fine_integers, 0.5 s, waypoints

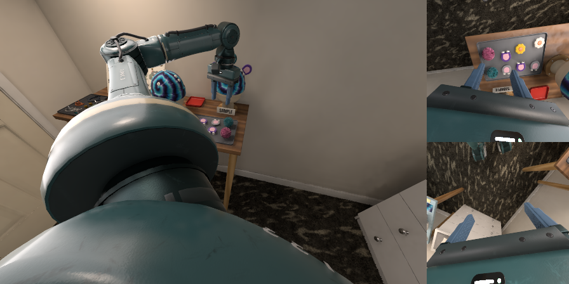R 417 0 1269, 0 0 -100, 0 100 0, 110. L 356 525 1057, -6 1 -100, -44 90 3, 56. Base. Head 61 44. Camera 69 71 1336, 35 62 -70, 87 -49 0
41654,-21,126872,9,31412,21,11000,35586,52488,105725,6935,-30006,-308,5645,0,0,0,10626,7754

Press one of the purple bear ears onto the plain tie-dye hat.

41664,-17,126876,7,31412,10,11000,33740,66632,91447,13035,-27602,638,5645,5,5,0,10610,7754
